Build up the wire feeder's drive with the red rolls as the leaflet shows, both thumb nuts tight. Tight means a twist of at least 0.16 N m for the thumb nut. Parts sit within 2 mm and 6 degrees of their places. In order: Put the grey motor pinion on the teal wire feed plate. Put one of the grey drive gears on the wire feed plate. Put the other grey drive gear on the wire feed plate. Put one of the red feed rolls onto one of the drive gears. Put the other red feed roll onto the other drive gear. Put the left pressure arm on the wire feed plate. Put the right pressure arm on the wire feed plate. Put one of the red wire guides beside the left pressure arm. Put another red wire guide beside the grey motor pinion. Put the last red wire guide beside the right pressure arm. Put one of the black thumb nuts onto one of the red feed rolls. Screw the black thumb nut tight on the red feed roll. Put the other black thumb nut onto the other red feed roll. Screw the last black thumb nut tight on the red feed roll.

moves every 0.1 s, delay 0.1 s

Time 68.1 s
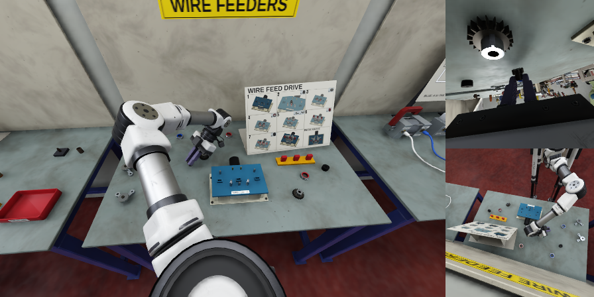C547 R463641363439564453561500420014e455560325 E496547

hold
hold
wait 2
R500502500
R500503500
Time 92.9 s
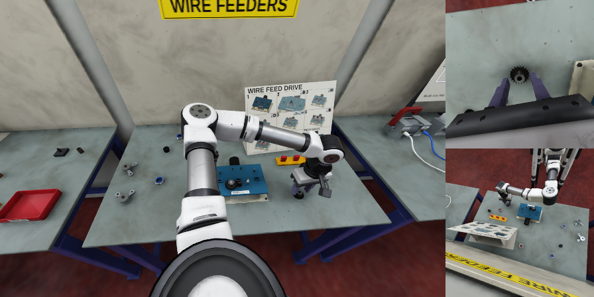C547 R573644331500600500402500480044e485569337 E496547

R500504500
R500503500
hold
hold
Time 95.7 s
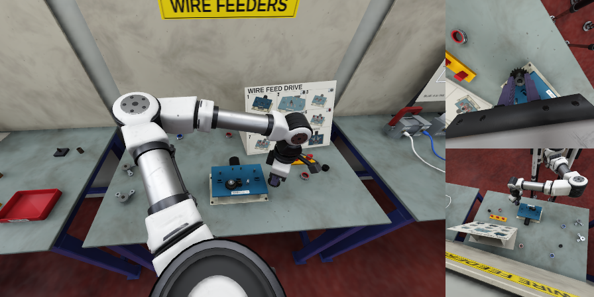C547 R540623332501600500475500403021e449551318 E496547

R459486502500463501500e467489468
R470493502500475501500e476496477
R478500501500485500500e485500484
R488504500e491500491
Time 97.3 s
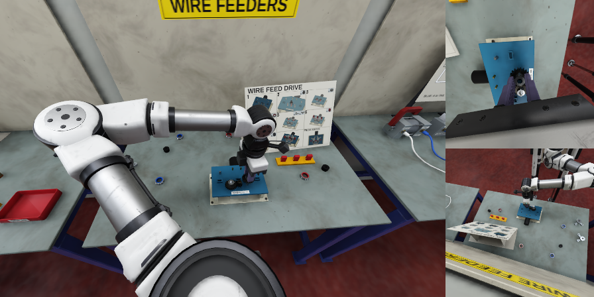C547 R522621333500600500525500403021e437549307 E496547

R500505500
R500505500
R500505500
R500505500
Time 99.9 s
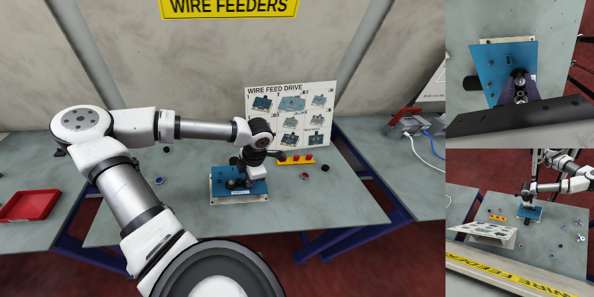C547 R523630333500600500525500403038e438553310 E496547

hold
hold
hold
R500498500
R500492500
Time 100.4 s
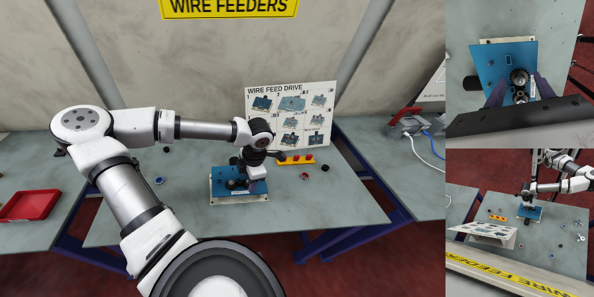C547 R523630333500600500525500403057e438553310 E496547

R498484502500497500500
R494474509500489500500
R488473520499478501500
R479486536498465503500e499498498
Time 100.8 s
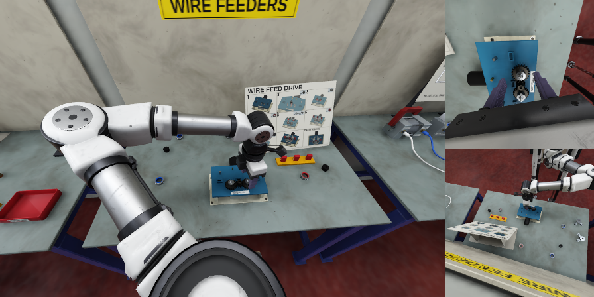C547 R521622335500600500534500406057e437548307 E496547

R472502548496456505500e501512507
R469511553495452506500e505513511
R470512555494451505500e510508513
R473511556494451504500e514508516
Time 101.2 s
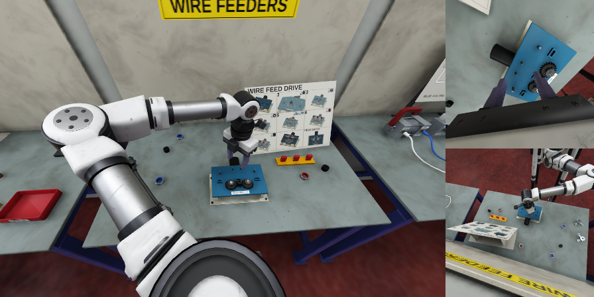C547 R510622354496600492583499444057e439552310 E496547

R476511557493451503500e517512520
R480512559493451502500
R485512560493451501500
R489512561493451499500
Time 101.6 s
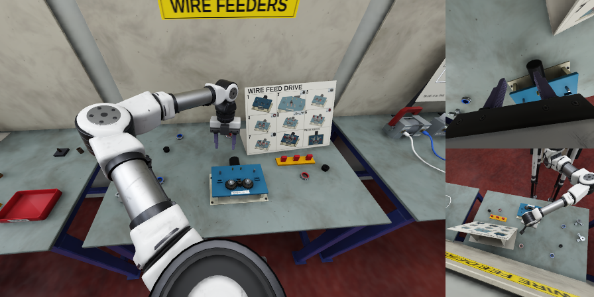C547 R500627377503598480599499510057e447558319 E496547

R495513562494451498500
R501515562495451496500
R509516557496453495500
R516517547496458495500
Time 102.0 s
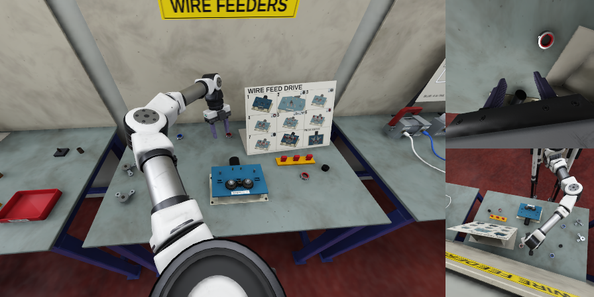C547 R498632402523595478570500572057e462569330 E496547

R521516534497467495500
R521513521499479497500
R517509512501489499500
R511506506501495500500
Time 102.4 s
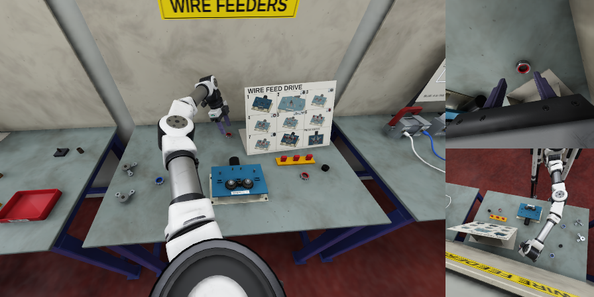C547 R506638414535592486535501594057e471575334 E496547

R506503503
hold
hold
hold
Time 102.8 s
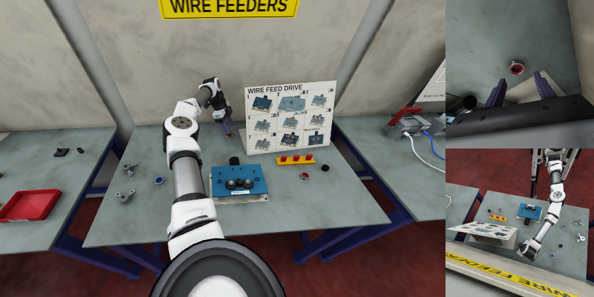C547 R508639415536593488533500594057e472576334 E496547

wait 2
R500506499500502500500
R499512498500504500500
R499517497500505500500
R499517498500504501500
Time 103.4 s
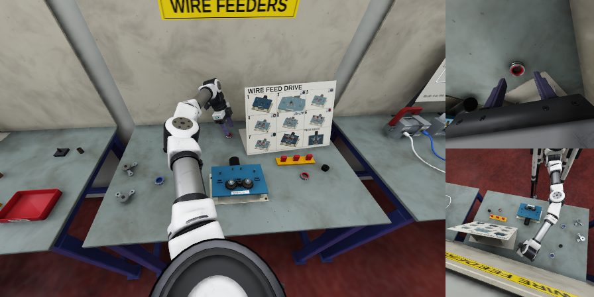C547 R508642415535593486536500593057e473578334 E496547

R499513499
R500509500
R499506500
R500504500
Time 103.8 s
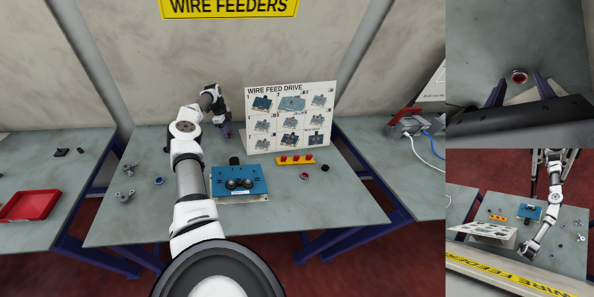C547 R507647414534593486539500592057e474580335 E496547

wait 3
R500500500500500500460
R500500500500500500460
R500500500500500500460
hold
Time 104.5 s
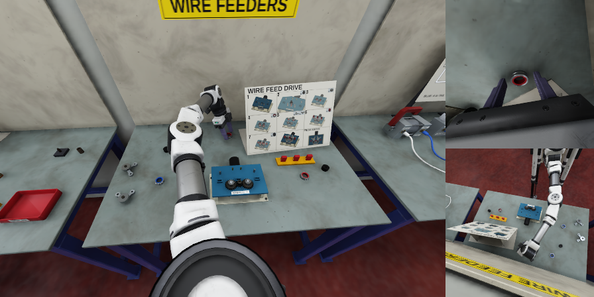C547 R507648414534593486539500592056e474580335 E496547

hold
R500500500500500500460
R500500500500500500490
R500500500500500500490
R500500500500500500490
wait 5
R494496497
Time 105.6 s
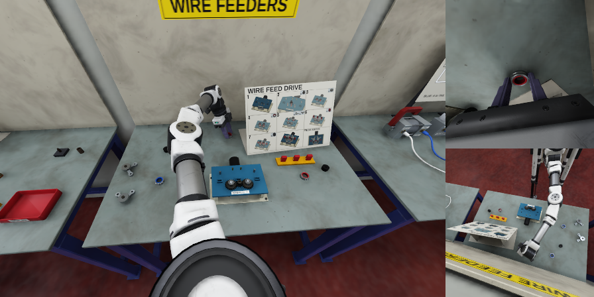C547 R507648414534593486539500592036e474580335 E496547

R488490494500502500500
R480482486500511500500
R478477476499522499500
R481474461499532499500
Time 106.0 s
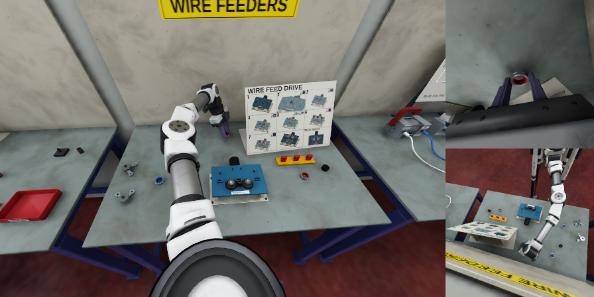C547 R502643410532593483548500588036e466576332 E496547

R489475448499540500500
R498477440499544500500
R505481437499545500500
R508483436499545500500
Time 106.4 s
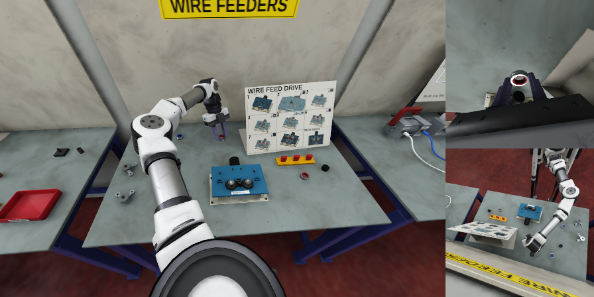C547 R498633390518593468587500549036e453566325 E496547

R509483436498545500500
R509483437498545500500
R509483437498545499500
R509483437499545499500
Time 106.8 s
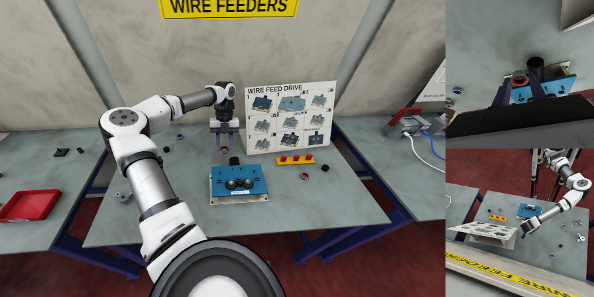C547 R502626364495593463599500488036e446558318 E496547

R509483438499544500500
R508486445499540500500
R507490453499533500500
R505497466499522499500
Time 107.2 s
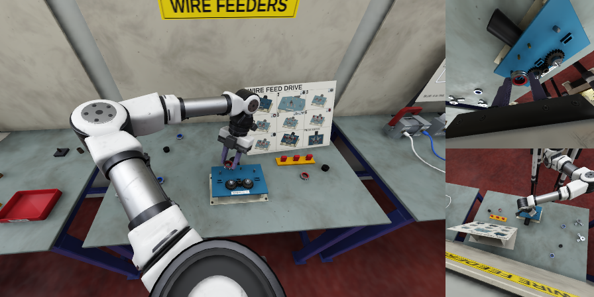C547 R505620340475593472575500434036e442552313 E496547

R504503477499513500500
R502506488
R502505494
R501503498
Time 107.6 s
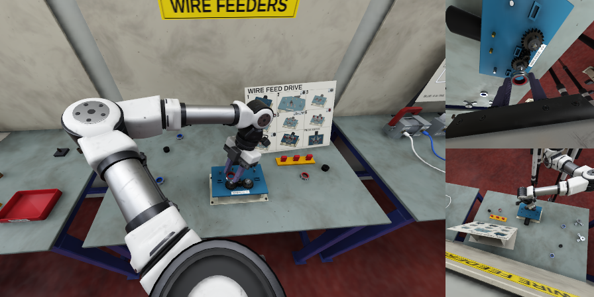C547 R507621332471593476563500423036e442552313 E496547

hold
hold
hold
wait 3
R499501500500502500500
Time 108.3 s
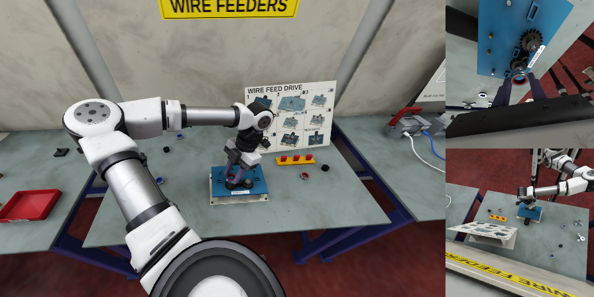C547 R507622332471593476564500423036e442552313 E496547

R499501498500505499500
R499502498500506499500
R500504498
R500505499
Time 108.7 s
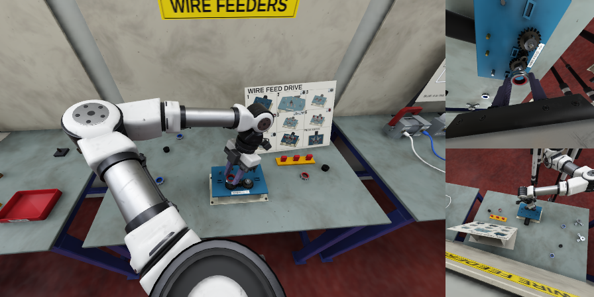C547 R507623331471593478559499419036e441552313 E496547

R500505500
R500505500
R500506500
R500506500
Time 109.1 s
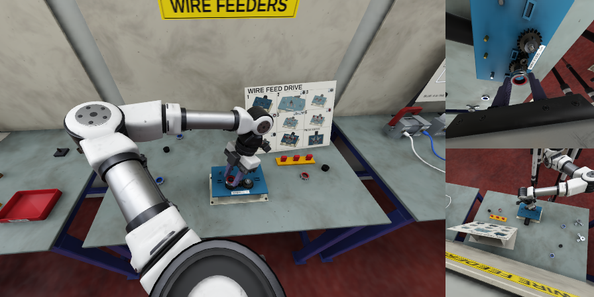C547 R507625331470593478559499419036e441554313 E496547

R500505500
R500505500
R500505500
R501506500
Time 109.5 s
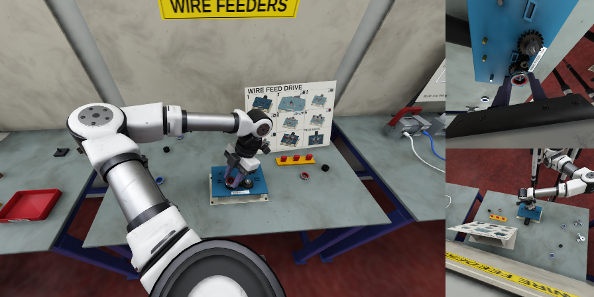C547 R507627331470593478559500419036e442555314 E496547

R501508500
R500506500
R499505500
R499504500
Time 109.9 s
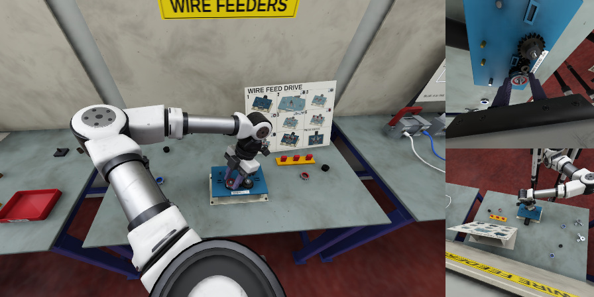C547 R507629331470593478559500419036e442556314 E496547

hold
R500500500
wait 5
R499500500500500500521
hold
hold
hold
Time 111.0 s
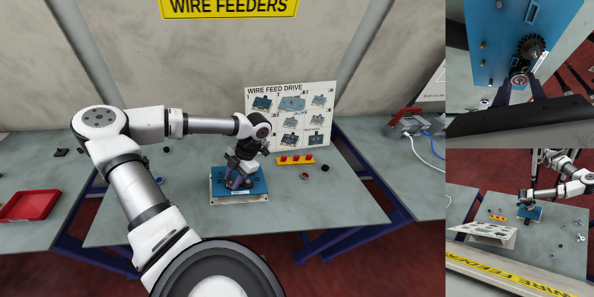C547 R507630331471593478559499419036e442556314 E496547

hold
hold
hold
hold
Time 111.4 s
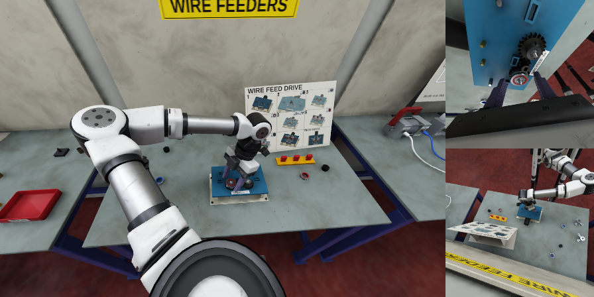C547 R507630331471593478559499419057e442556314 E496547

hold
R500496500
R500489500
R506479501500504501500
R514470504500509501500
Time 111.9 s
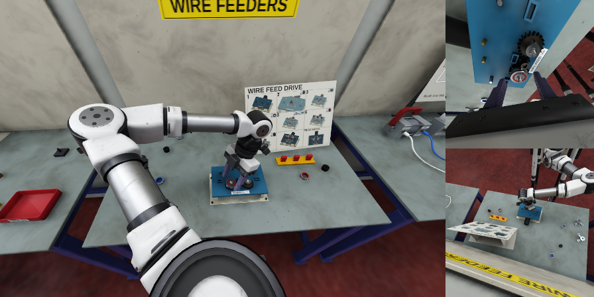C547 R507625331470593478557500418057e442553314 E496547

R530477508501518498500
R547494512502527495500
R560508515503532492500
R563513516502533491500
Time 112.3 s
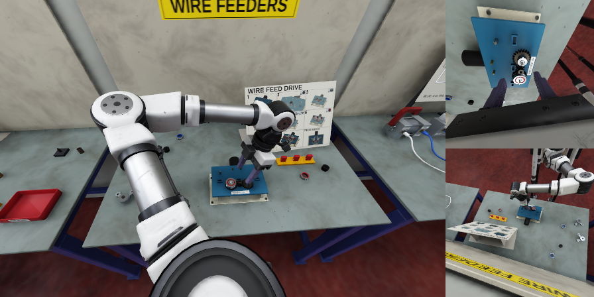C547 R524621336470595491527500404057e455553323 E496547

R563514516501534491500
R563514516500534491500
R563513516499534491500
R563513516498534490500
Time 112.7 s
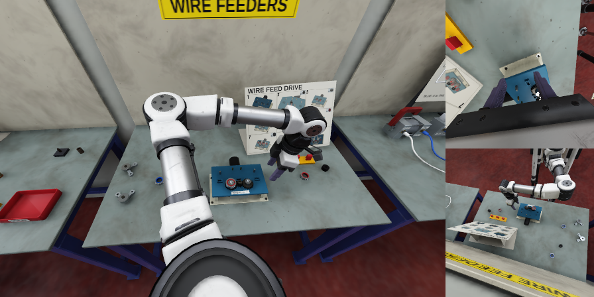C547 R550626342481598503480499402057e473560332 E496547

R563514516497534491500
R563514516496533491500
R558514515496531492500
R550515513495527492500
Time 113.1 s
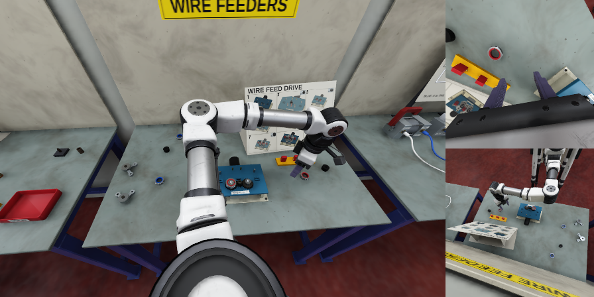C547 R575631349494600503438499422057e490568337 E496547

R536516509496520494500
R522517506498512497500
R511514504500506499500
R505510502
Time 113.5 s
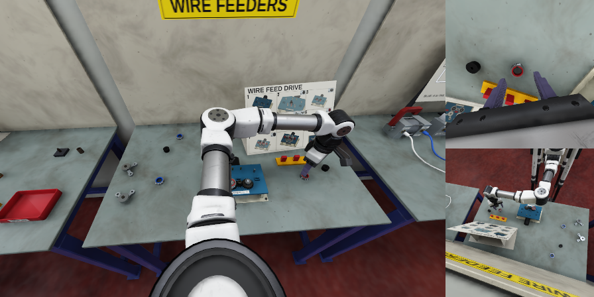C547 R586638352499600500423499436057e498573338 E496547

R501505501
hold
R500501500
hold
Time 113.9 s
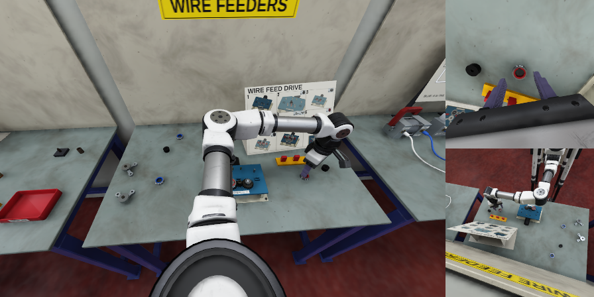C547 R586639352499600500423500436057e498574338 E496547

hold
hold
R499506500
R499512501
R500517501
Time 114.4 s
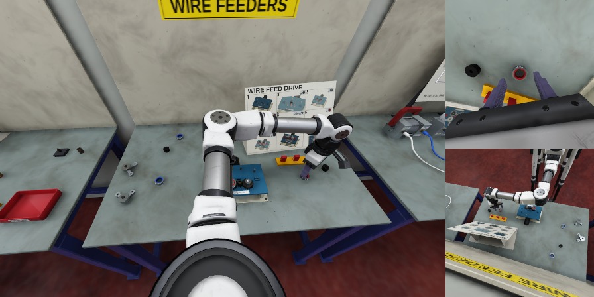C547 R586642352499600500423500436057e498575338 E496547

R500517500500500499500
R500515499
R499511500
R501506500
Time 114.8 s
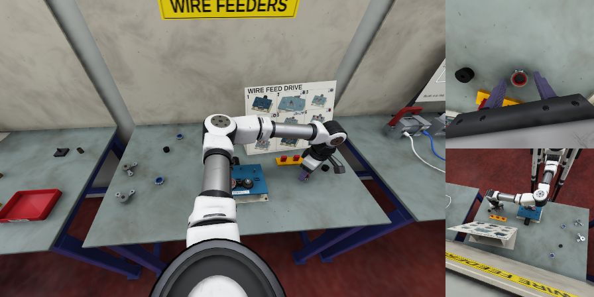C547 R586648352500600500423500436057e498578338 E496547

R501503500
R500501500
hold
hold
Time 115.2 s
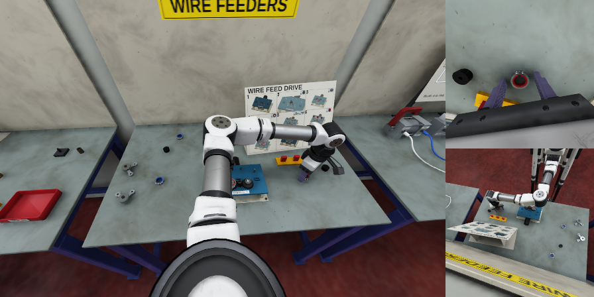C547 R586648352500600500423500436057e498579338 E496547

hold
R500500500500500500460
R500500500500500500460
R500500500500500500460
hold
R500500500500500500460
R500500500500500500490
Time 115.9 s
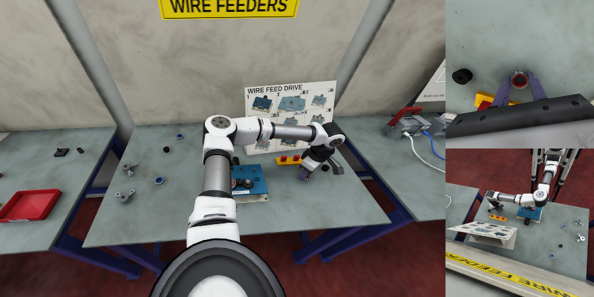C547 R586648352500600500423500436036e498579338 E496547

R500500500500500500490
R500500500500500500490
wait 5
R500493500
R499485500499499500500
R491475497500494500500
R480471494500487500500
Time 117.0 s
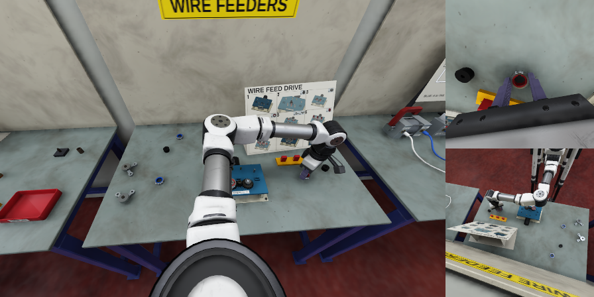C547 R586644352500600500424500435035e496576338 E496547

R463472490500479500500e460486496
R450478486499473500500e450490493
R443481484499471500500
R442482483499471500500
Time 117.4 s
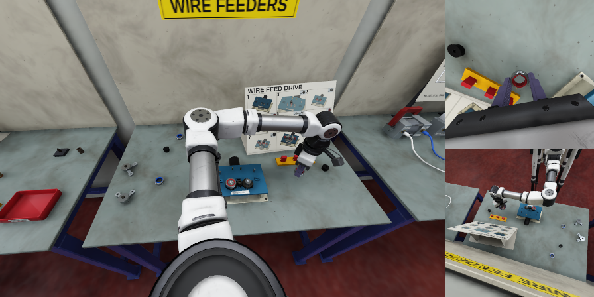C547 R570635347501600500447501415035e477571335 E496547

R442483482499471501500
R442482483499470501500
R442481483499470501500
R443482484499471500500
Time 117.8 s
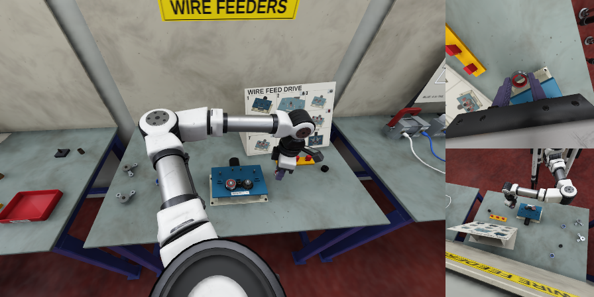C547 R546628340501600500486500401035e454566325 E496547

R449485485499475500500
R457490487499479501500
R468496491499485501500
R479502494499491500500
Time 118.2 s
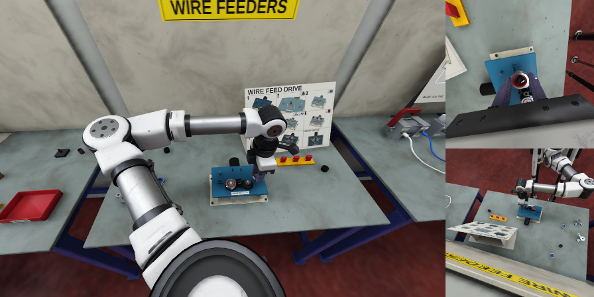C547 R526622334501600500520500402035e438563313 E496547

R489505497
R495505498
R499503500
R500502500
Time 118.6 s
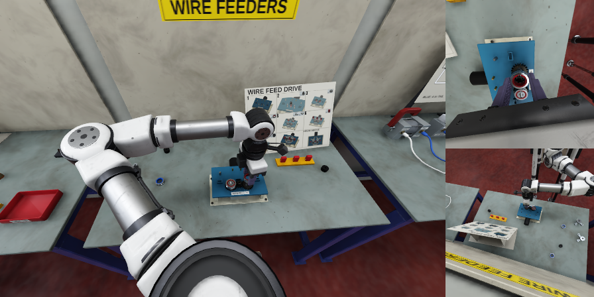C547 R522624333501600499525499403035e435564310 E496547

hold
R500500500
hold
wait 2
R500500500501500501500
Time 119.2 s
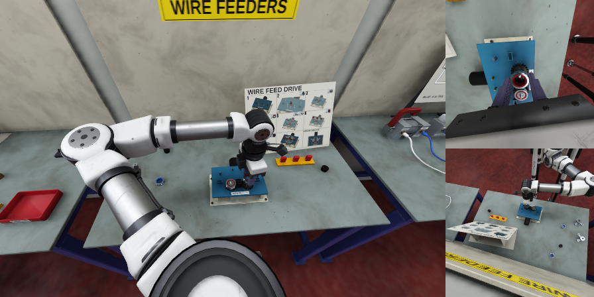C547 R522624333501600499525499403035e435564310 E496547

R500501500
R500502500501500501500
R500504500
R501505500
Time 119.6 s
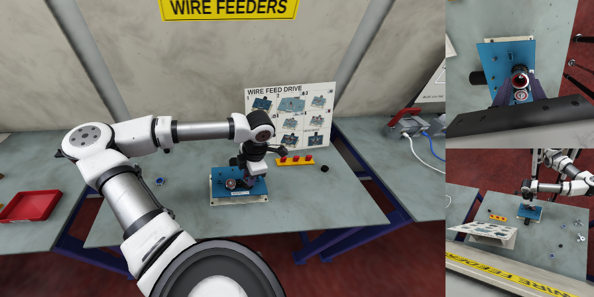C547 R522625333500600500525501403035e435564310 E496547

R501506500
R500506500
R500506500
R500505500
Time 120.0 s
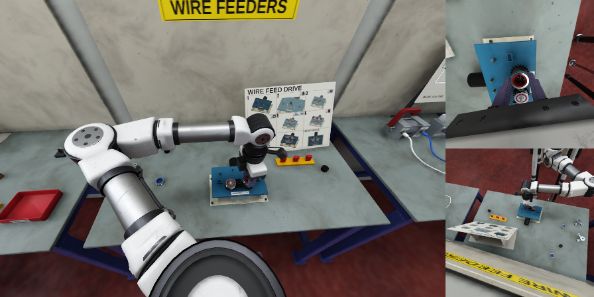C547 R522628333500600500525500403035e436565311 E496547

R500505500
R500505500
R500506500
R500506500
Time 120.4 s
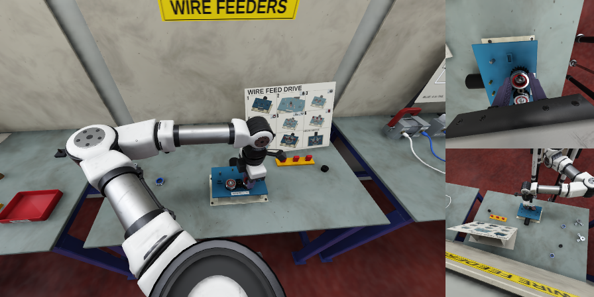C547 R522630333500600501525501403035e436566311 E496547

R500506500
R500504500
hold
hold
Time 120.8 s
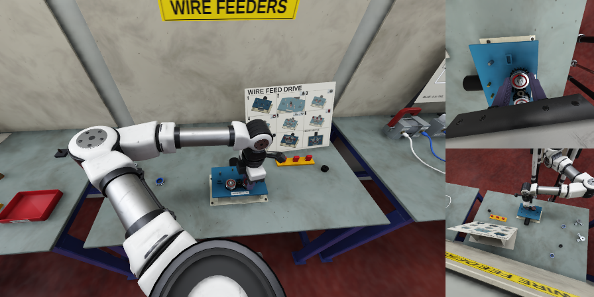C547 R522632333500600501525501403035e436567311 E496547

R500501500500500500519
hold
hold
hold
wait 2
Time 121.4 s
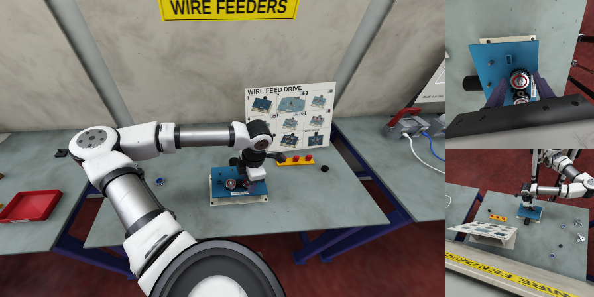C547 R522632333500600501525501403054e436567311 E496547

R500496500
R500489500
R495479499500498500500
R486470499500494500500
R470474498500489500500
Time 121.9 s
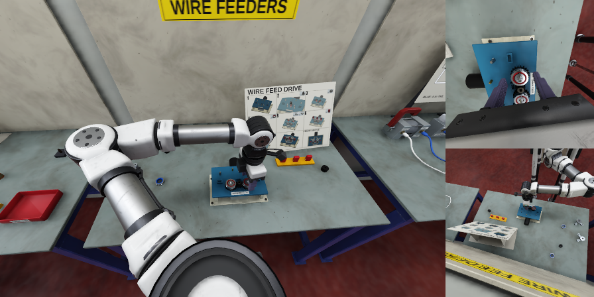C547 R521626333500600501527501404054e434563308 E496547

R451489497500484500500
R437502496500480500500
R433507495500479499500e462511435
R433508495500479500500e468513435
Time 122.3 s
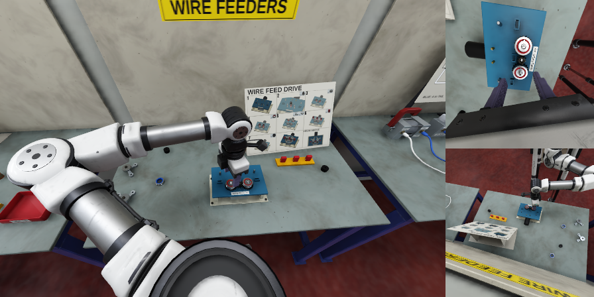C547 R500622331500600501549501413054e419563286 E496547

R433509495500480500500e476511436
R433509496499480500500
R433508496500479500500
R434508496500479501500
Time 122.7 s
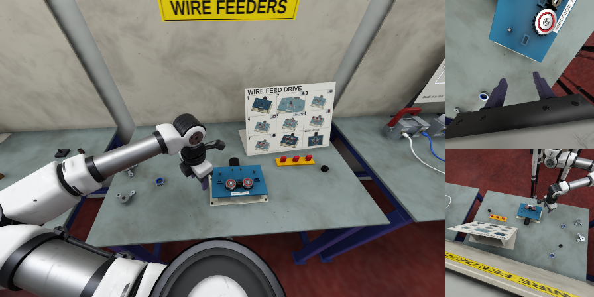C547 R472626329501600500572500430054e410567260 E496547

R434508496500479501500
R433508496500480500500
R433508495500480500500
R433508496500480501500
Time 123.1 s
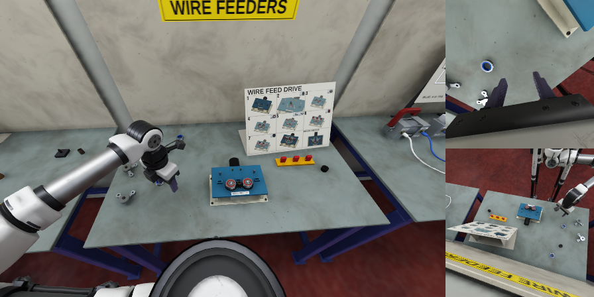C547 R445629327501600501589499454054e409569242 E496547

R433508496499479501500e502505479
R438509496499481501500e501509483
R446510497500483501500e501507489
R460511498500487501500e500506495
